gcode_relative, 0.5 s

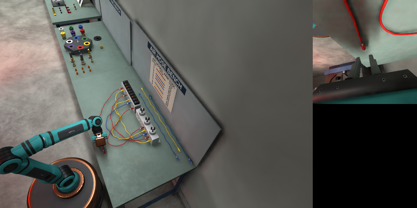R 395 -108 58, -16 -65 -74, 97 -25 0, 25. Base. Camera 204 -811 1450, 45 45 -77, 78 -62 9

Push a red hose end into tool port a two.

G91 G1 X0.6 Y0.1 Z-32.5
